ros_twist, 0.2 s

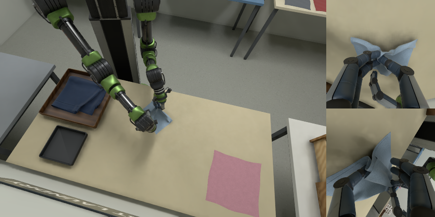R 462 201 41, -74 0 -67, -62 -37 69, 44, tips 0 -31 146, 12 30 146, -12 30 146. L 414 262 76, 4 -7 -100, 86 51 0, 0, tips 0 4 143, 12 -8 144, -12 -7 146. Base. Camera 922 214 1016, -46 7 -88, 9 100 3

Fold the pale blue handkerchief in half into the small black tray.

right_twist: {linear: {x: 0.009, y: 0.001, z: 0.003}, angular: {x: 0.00, y: 0.00, z: 0.00}}
right_gripper: {position: 0.036}
right_thumb: {thumb_x: 0.000, thumb_y: 0.023, thumb_z: 0.000}
right_index: {index_x: 0.000, index_y: -0.021, index_z: 0.000}
right_middle: {middle_x: 0.000, middle_y: -0.021, middle_z: 0.000}
left_twist: {linear: {x: 0.000, y: 0.000, z: 0.000}, angular: {x: 0.00, y: 0.00, z: 0.00}}
left_gripper: {position: 0.000}
left_thumb: {thumb_x: 0.000, thumb_y: 0.000, thumb_z: 0.000}
left_index: {index_x: 0.000, index_y: 0.000, index_z: 0.000}
left_middle: {middle_x: 0.000, middle_y: 0.000, middle_z: 0.000}
cmd_vel: {linear: {x: 0.000, y: 0.000}, angular: {z: 0.00}}
